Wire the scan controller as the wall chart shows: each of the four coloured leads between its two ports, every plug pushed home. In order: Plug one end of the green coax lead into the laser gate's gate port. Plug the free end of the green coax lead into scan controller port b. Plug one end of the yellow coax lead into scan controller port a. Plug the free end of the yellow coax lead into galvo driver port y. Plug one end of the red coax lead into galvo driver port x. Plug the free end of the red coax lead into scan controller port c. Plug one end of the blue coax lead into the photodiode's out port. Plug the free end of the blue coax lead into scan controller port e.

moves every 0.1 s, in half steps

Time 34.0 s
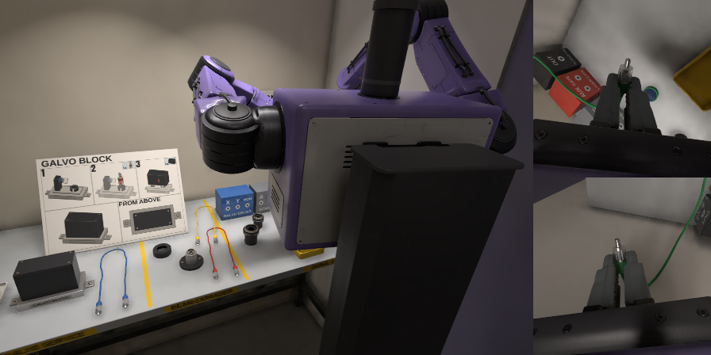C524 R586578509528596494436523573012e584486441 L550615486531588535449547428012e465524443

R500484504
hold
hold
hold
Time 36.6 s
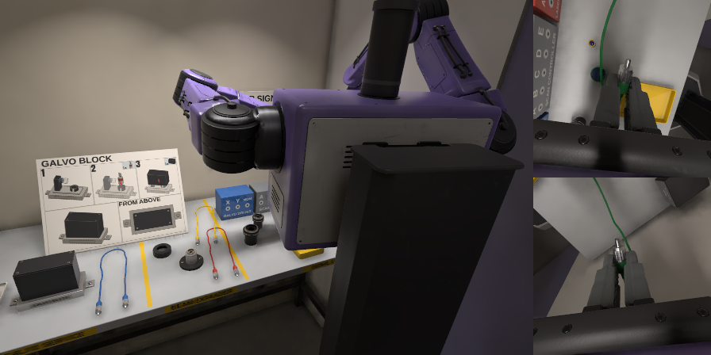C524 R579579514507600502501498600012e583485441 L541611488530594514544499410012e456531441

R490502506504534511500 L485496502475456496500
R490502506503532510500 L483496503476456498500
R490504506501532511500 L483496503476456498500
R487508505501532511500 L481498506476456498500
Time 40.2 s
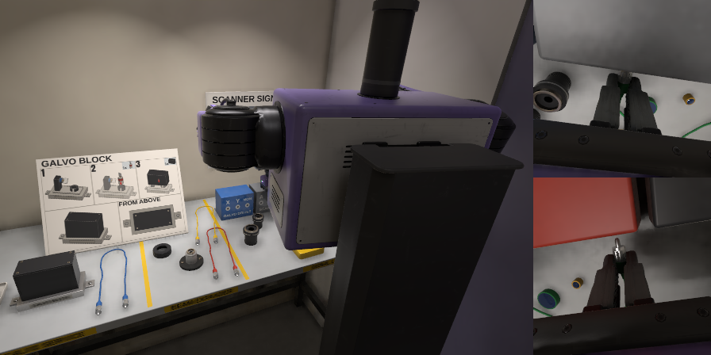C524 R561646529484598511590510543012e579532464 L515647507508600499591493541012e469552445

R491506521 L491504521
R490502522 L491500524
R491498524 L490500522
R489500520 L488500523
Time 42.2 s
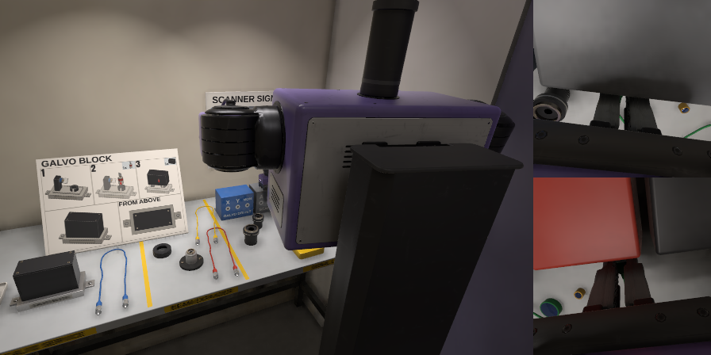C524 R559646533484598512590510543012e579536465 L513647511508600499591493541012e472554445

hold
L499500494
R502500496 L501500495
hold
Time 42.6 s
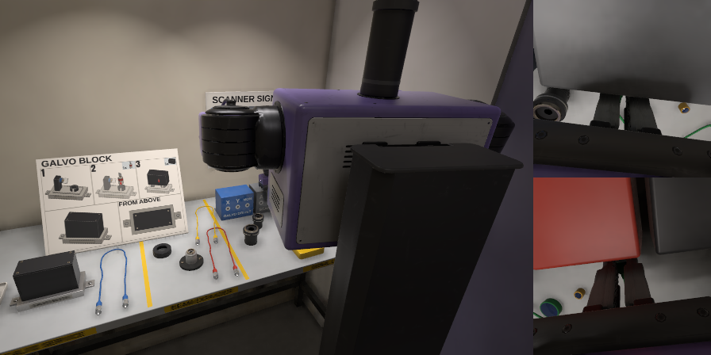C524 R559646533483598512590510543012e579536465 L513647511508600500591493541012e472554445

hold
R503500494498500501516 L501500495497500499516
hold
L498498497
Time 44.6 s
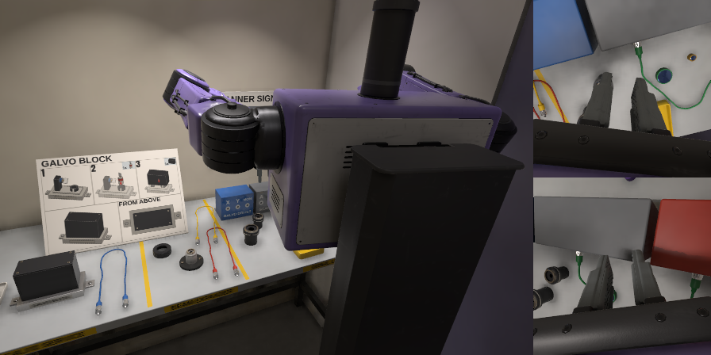C524 R536626529454588513571528565025e585521465 L504619505507599510600493499025e451531439

R410492484518474536500 L466458476516548507500
R410492484520476535500 L465458479517550509500
R413490481521476532500 L464458477515550510500
R417486476522478527500 L463458480513548511500
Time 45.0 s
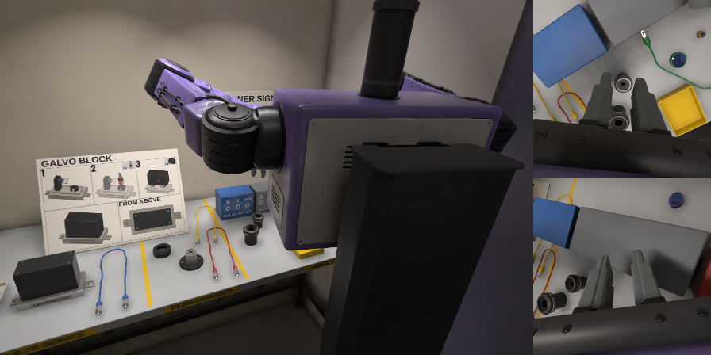C524 R521624526435575513553532578025e591526467 L497612500506598518595500468025e443525433

R424484468523480519500e515516505 L465458479513548511500
R433480460524484514500e514502504 L465458479514548513500
R443478449526486506500 L465458479514548513500
R453474442527488499500 L465458479515546514500
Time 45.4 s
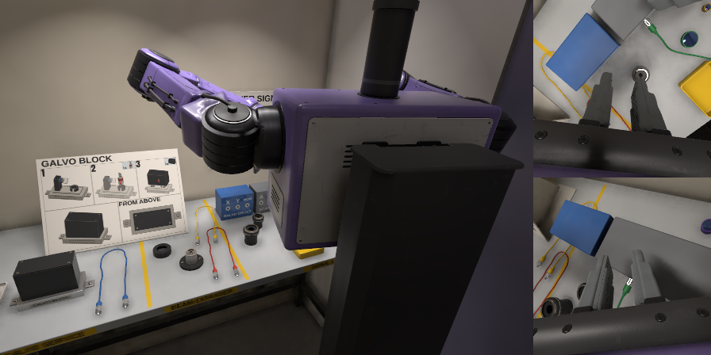C524 R510621520429568517544524587025e593528468 L491605497506597525583509445025e437520427

R461472432528490489500 L465458479515546514500
R467470422527490482500 L465458479513546515500
R474468418528492477500 L463460480514546517500
R476470414528492472500 L463460480514546517500
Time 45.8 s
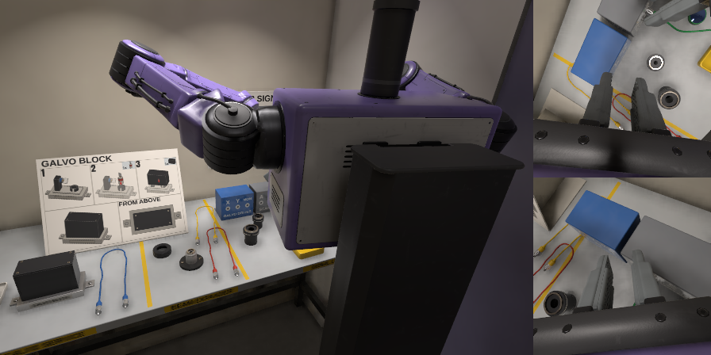C524 R505617508434571524541506591025e596522467 L485598494505595531565521427025e431517419

R481472414527492471500 L463460480514546517500
R481472414526492469500 L465458479513546518500
R481472414526492469500 L465456479514546520500
R481470414526494469500 L462456478515544522500
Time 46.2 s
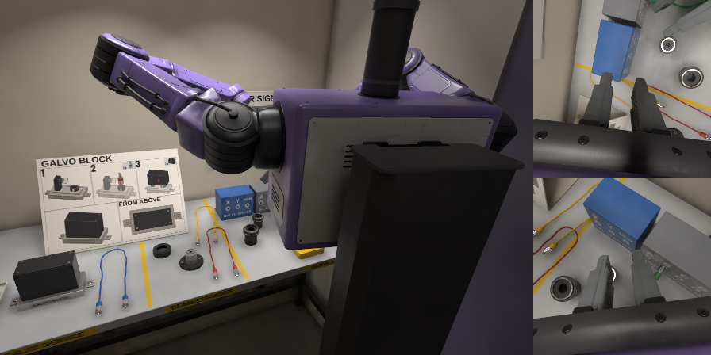C524 R502612494446577533536486592025e593514464 L479592490504592538541533415025e426514411

R481468414526494469500 L463456480515544522500
R483468418524494470500 L465460479513542523500
R488474426521494472500e417432428 L470464480511538519500
R489480437517494474500e428446431 L474470483510532517500
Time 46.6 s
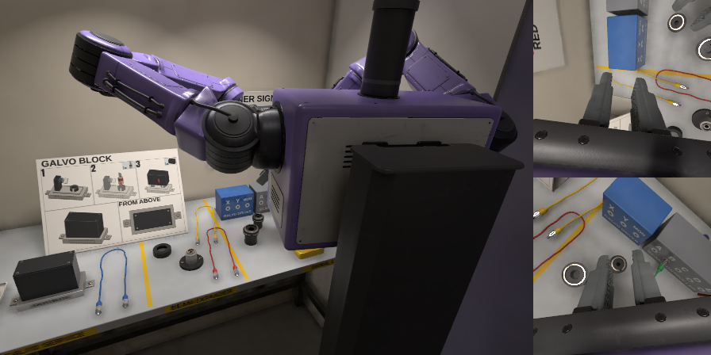C524 R499608483456580541530470591025e582502455 L473586487503590543520542411025e422513401

R492486454512496481500e450464448 L482476489507524512500
R494490469508498486500e471482470 L487484494505516509500
R498494485
hold
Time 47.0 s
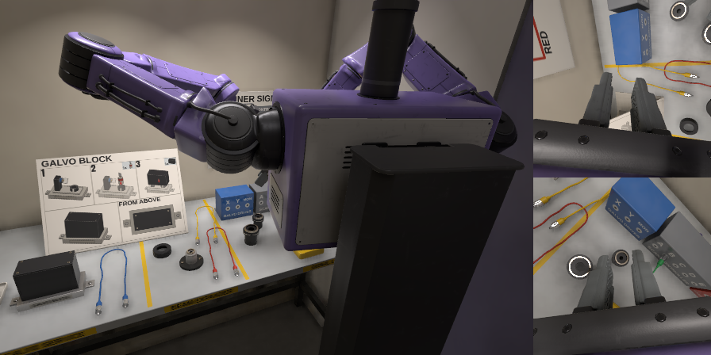C524 R498606477463581545525462589025e575498449 L470583486503589546507546412025e420514397

hold
hold
hold
B500500501
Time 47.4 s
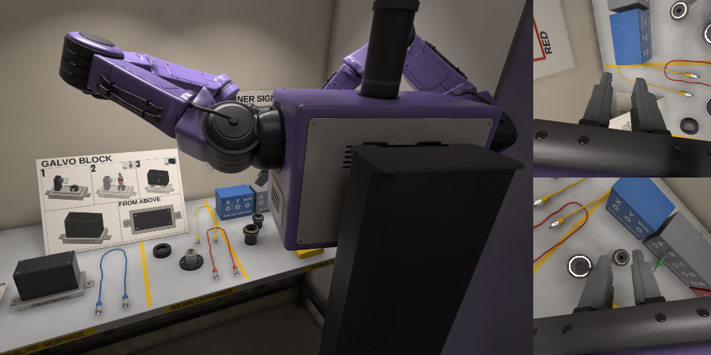C524 R498606476463581545525462589025e575498449 L470583486503589546507546412025e420514397

B503500509
B509500524
R498500501500498500500 L500500500 B516501544
L497502502 B522501562
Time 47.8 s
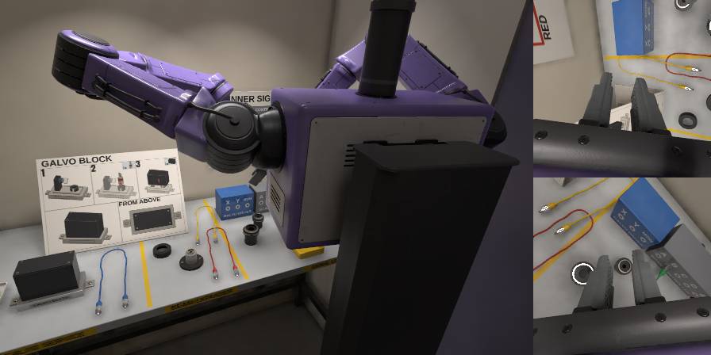C524 R491605477459581542519462591025e571498453 L463583484499589547512546412025e418514394

R494504501 L492504502 B526502575
R495502499 L493502500 B529502581
L496500498 B529503584
B527503579
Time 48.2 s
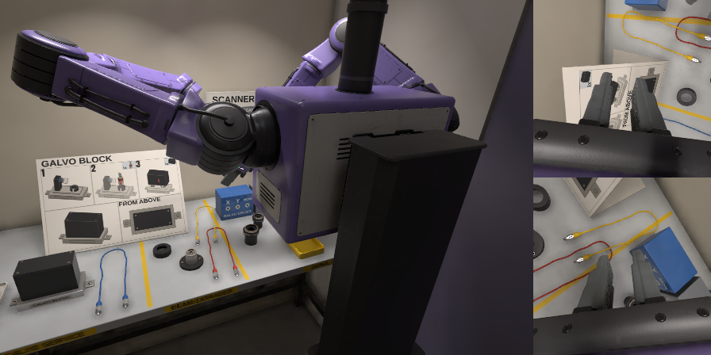C524 R467606474452581533500462593025e552498466 L438583476491589545529546416025e413514379

B523502569
B518502551
B511501533
R505498501 L505498501
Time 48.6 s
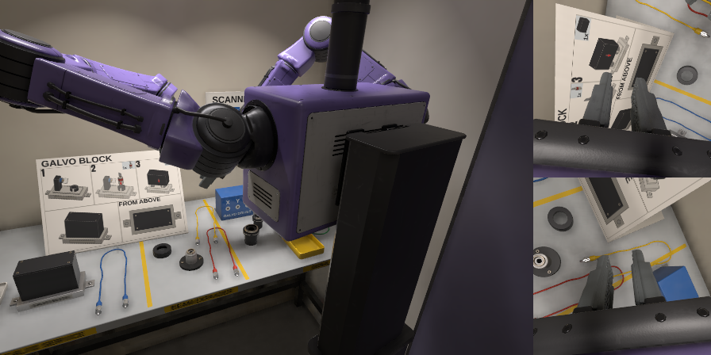C524 R453606469449581527489462592025e536498472 L424583467485589544539546420025e411514365

L506498503
R505498501
hold
hold
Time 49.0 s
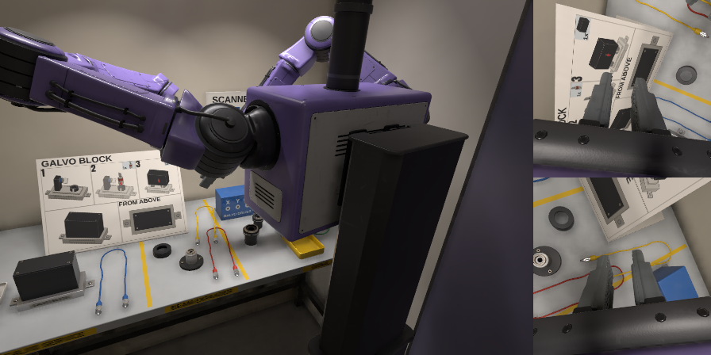C524 R454606469448581527489462592025e535498473 L425583467485589544540546421025e411514365

hold
L499500498
hold
hold
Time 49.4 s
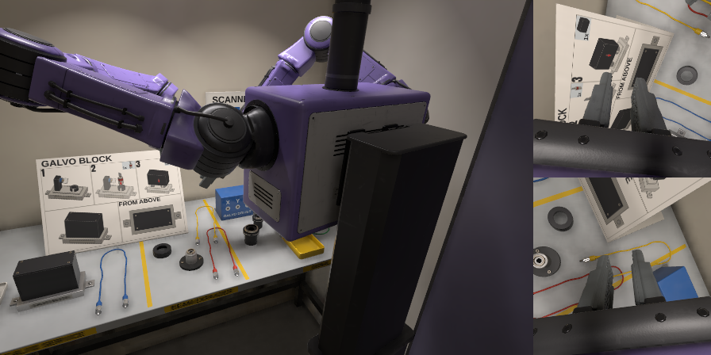C524 R454606469448581527489462592025e535498473 L424583467485589544540546421025e411514366

hold
hold
R500504500501496497500 L500502500498502501500
R502508499503492494500e500508509 L500506500498506501500
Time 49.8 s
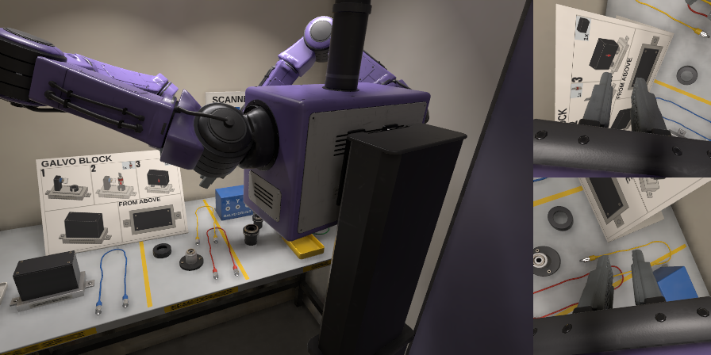C524 R454606469448581527489462592025e535498473 L424583467485589544540546421025e411514366

R506516499505482488500e501512513 L501510497495510503500
R506522499508474482500e498514513 L501516495494516506500
R507528500508466477500e497520518 L501520495491520508500
R508532502508460474500e495524519 L501522495491522508500
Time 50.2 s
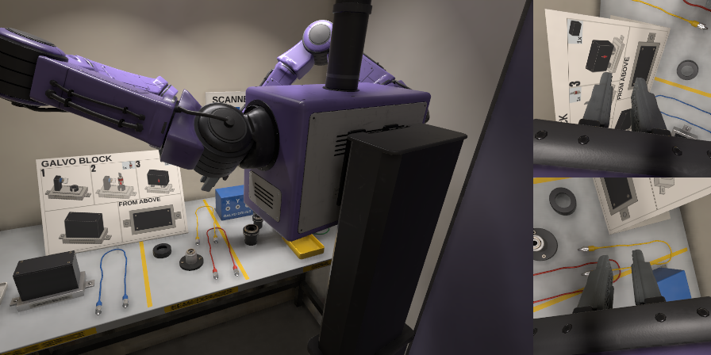C524 R455609469453585523471461587025e535500475 L424586467486590542531544416025e411514366

R510534501507458473500e496526521 L501522495491524508500
R512534500507456473500 L501524495491524508500
R511534499507456473500 L503524494489526509500
R511534499507454475500 L502524492488524507500
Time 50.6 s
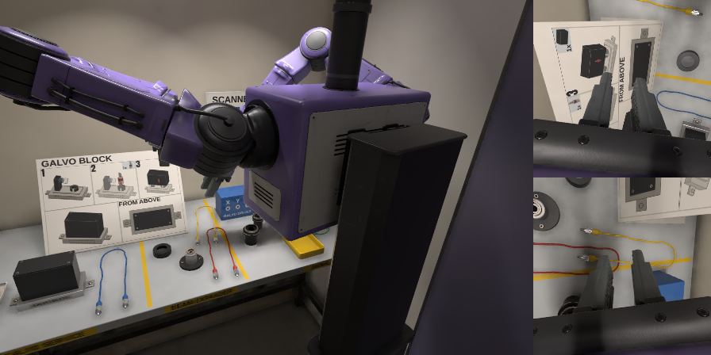C524 R456614470461590517449463578025e534504478 L424589466487591539519541411025e411514368

R511536499505454476500 L501524495490524506500
R511534499503452477500 L501524495490524506500
R509534500501452478500 L501526495491526508500
R511534499501452478500 L501526495490526506500
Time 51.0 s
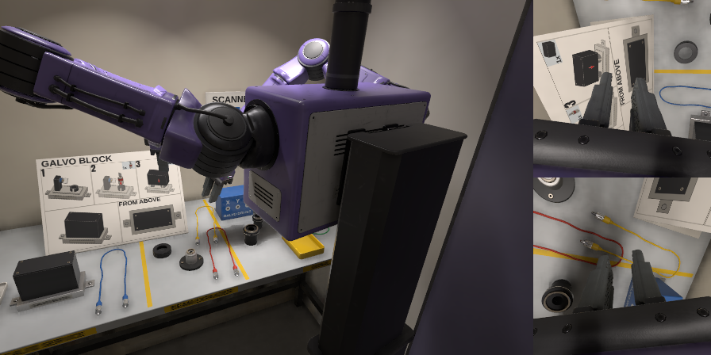C524 R458620470470595510424470558025e534511482 L424593465489593535503535406025e411513370

R512534500500452479500 L500526493490526506500
R512532500500452479500 L500524493491526505500
R510532501498452480500 L500524493491526505500
R512532500496452481500 L500522493491524505500
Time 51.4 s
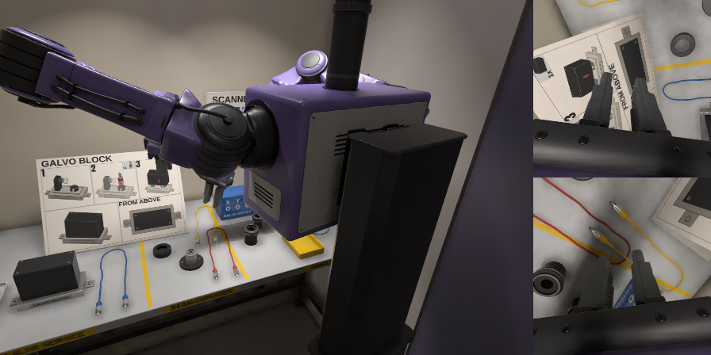C524 R459625470479598502409480536025e534519486 L424597464491595531488530405025e411514371

R511532499495450482500 L500522493490524506500
R511532499494450485500 L500522493491526505500
R509532500492450486500 L503524494491526505500
R509534500492452486500 L501524495491526505500
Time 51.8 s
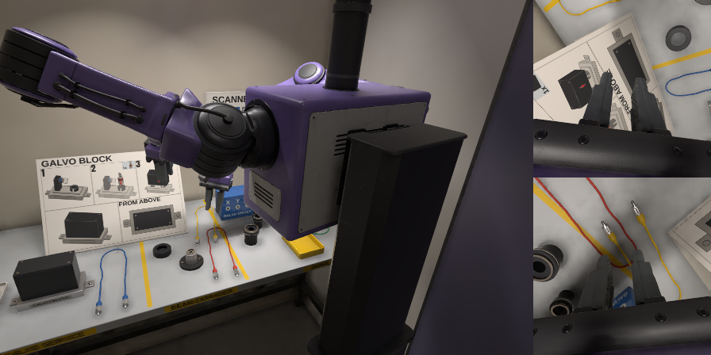C524 R461630470487599495402488514025e533527488 L424600463492596528476526406025e411514373

R509532500490452487500 L501524495491526505500
R510532497490452487500 L500524496491524505500
R508526498490458490500 L501522495492522502500
R508522498491464492500 L502518496494520501500
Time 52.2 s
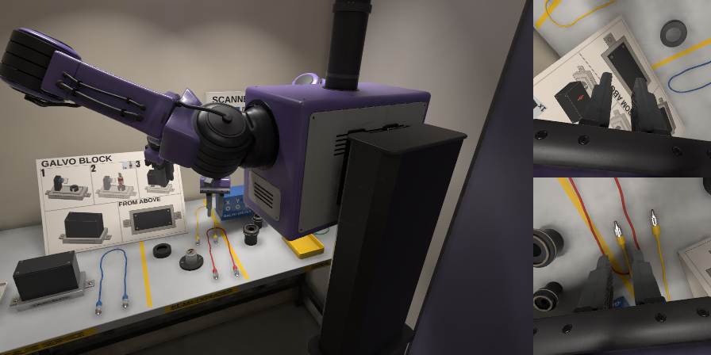C524 R462635470497599488401495488025e532534488 L424604462493597524463520409025e411514376

R504516500493474495500 L502512496496514500500
R504510500495482496500 L501508497497510502500
R502506499
hold
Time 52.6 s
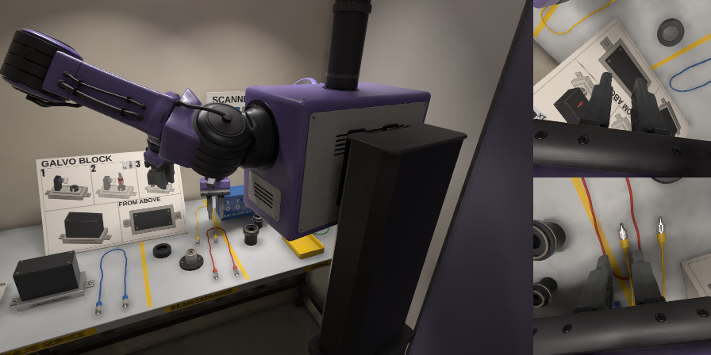C524 R463637470501599484403498476025e531538487 L424606462495597523457518412025e411514377

R500500500500498500500
R500500500
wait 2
R499512498503500501500
R498526497505500501500
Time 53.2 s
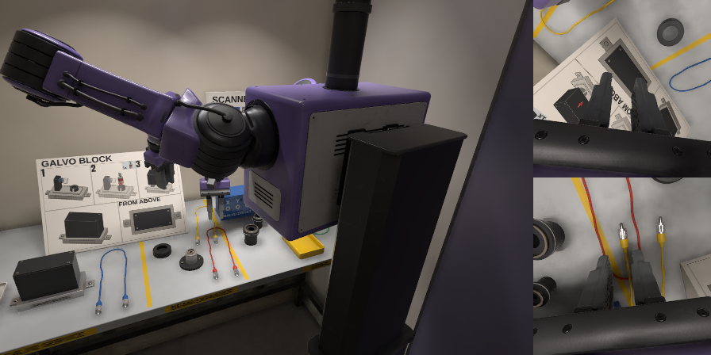C524 R463638470501599485403498476025e531538487 L424606462494597522456518412025e411514377

R498552492508500502500
R498572488511502503500e479536475
R499580489e480542472
R500576491508502502500
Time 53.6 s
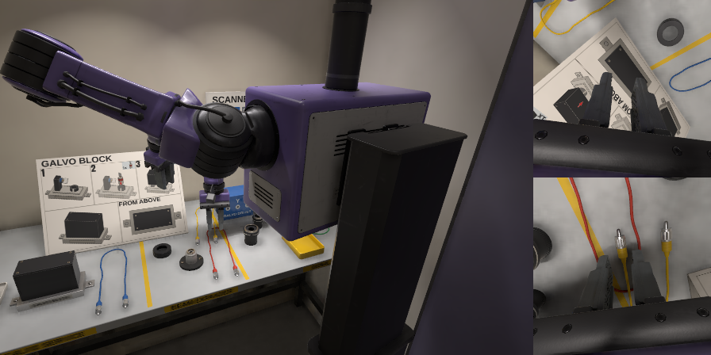C524 R462649468500599490403498476025e528543484 L424606462494597522456518412025e411514377

R501558497
R502542499503500501500
R502528499
R500518500
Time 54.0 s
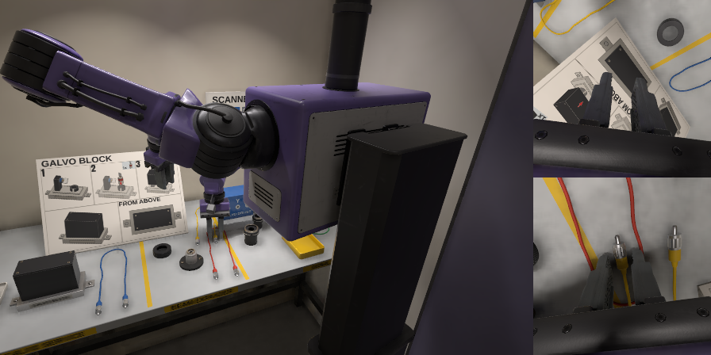C524 R462655468500600491403498476025e526549481 L424606462494597522456518412025e411514377

R501512497
hold
hold
R500502500
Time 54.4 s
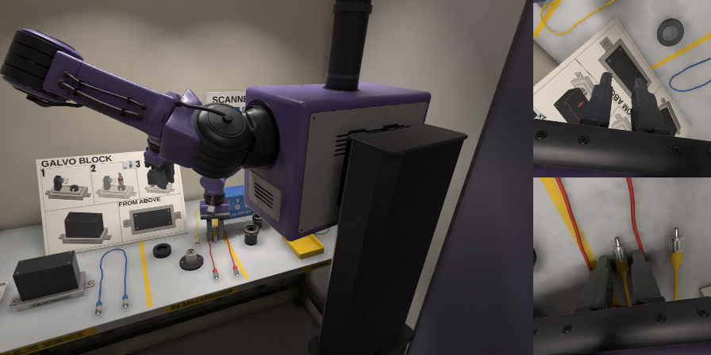C524 R462657468500600491403498476025e526550481 L424606462494597522456518412025e411514377

hold
R500502500500500500475
hold
hold
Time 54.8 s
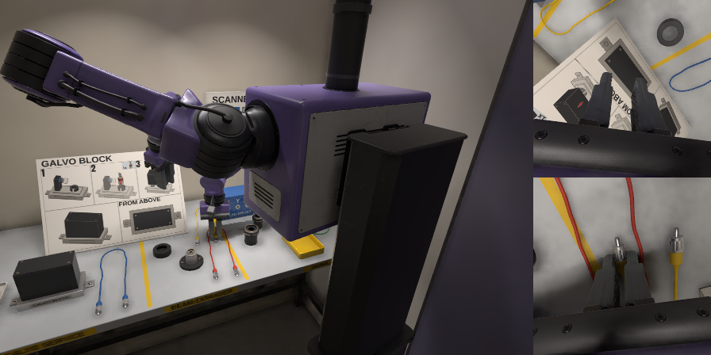C524 R462657468500600491403498476013e526550481 L424606461494597522456518412025e411514377

hold
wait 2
R500486500
R500468500
R501436502
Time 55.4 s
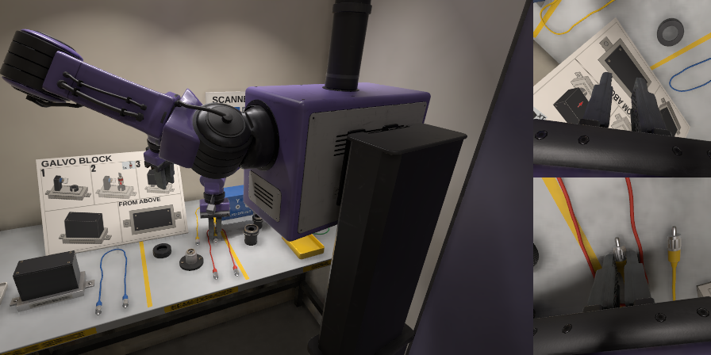C524 R462655468500600491403498476012e526549481 L424606462494597522456518412025e411514377

R503414501
R503406501498500501500 L504506500498504501500
R504416502498502504500 L509512500496510500500
R508440507494504510500 L519526501489520501500
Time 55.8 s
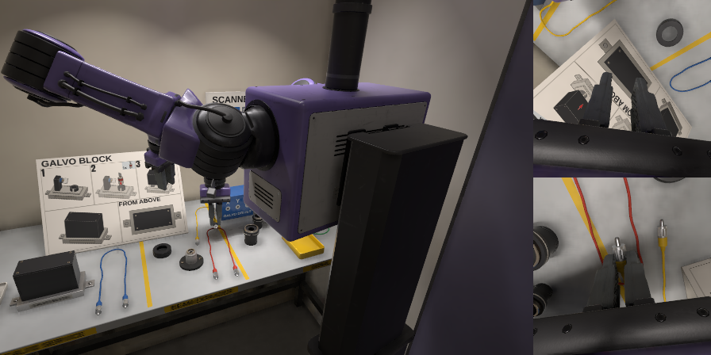C524 R463640468498600491403496477012e529538485 L425607461495598521454517413025e411514377

R513466515493508516500 L528536500485530502500
R517486518490510519500 L537548500481538504500
R519496521490512522500 L539554500480544502500
R520500519491512524500 L539558500479546500500
